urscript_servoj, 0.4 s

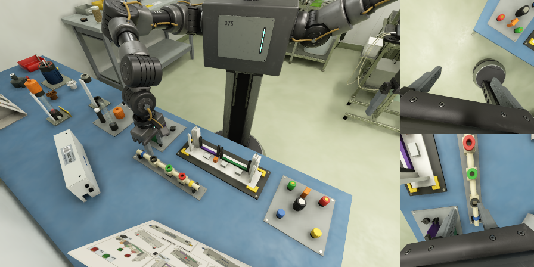R joints 107 16 -118 75 -72 22 -112, 615 -196 101, -1 0 -100, 99 -16 -1, 46. L joints -17 132 18 112 -69 34 132, 414 479 254, 0 0 -100, 0 -100 0, 110. Torso joints 706. Base. Camera 959 118 623, -63 -26 -73, -33 94 -4
servoj([1.8759, 0.2818, -2.0668, 1.3148, -1.2497, 0.3894, -1.9616]) # right
rq_move(148) # right
servoj([-0.3024, 2.2952, 0.3118, 1.9604, -1.1997, 0.5948, 2.3040]) # left
rq_move(0) # left
set_torso([0.706])
set_base([0.000, 0.000, 0.0000])

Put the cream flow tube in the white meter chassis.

servoj([1.8452, 0.2656, -2.0882, 1.2045, -1.2491, 0.4083, -1.9523]) # right
servoj([-0.3030, 2.2961, 0.3124, 1.9605, -1.1997, 0.5957, 2.3047]) # left
set_base([0.000, 0.000, 0.0002])
